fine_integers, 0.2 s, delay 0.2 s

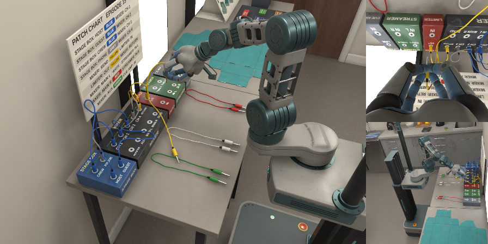R 606 -102 1045, 71 -3 -70, 50 73 47, 8, tips 0 -8 158, 11 0 158, 0 19 157, -17 0 156. Base. Camera 215 845 1758, 24 -69 -68, -94 -35 2
60634,-10203,104543,8927,22032,3346,839,0,-799,15763,1069,0,15790,0,1940,15663,-1716,0,15633,0,0,0

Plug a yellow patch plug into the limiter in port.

61367,-9407,99707,8956,22010,3311,0,0,46,15306,-263,0,15048,0,945,15196,-780,0,15231,16,0,0
